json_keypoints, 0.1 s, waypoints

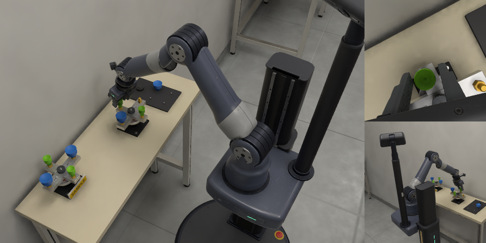R 25 -588 974, -4 -36 -93, -100 7 2, 40. Base. Camera 801 223 2062, -56 -37 -74, -55 84 0
{"arm": {"points": [30.2, -545.4, 1086.1, 55.0, -590.4, 973.6, -4.9, -586.3, 974.8]}, "base": [0.0, 0.0, 0.000]}

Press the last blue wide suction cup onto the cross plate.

{"arm": {"points": [29.8, -545.4, 1087.1, 55.9, -590.0, 974.5, -5.7, -585.7, 975.4]}, "base": [0.4, 0.1, 0.000]}
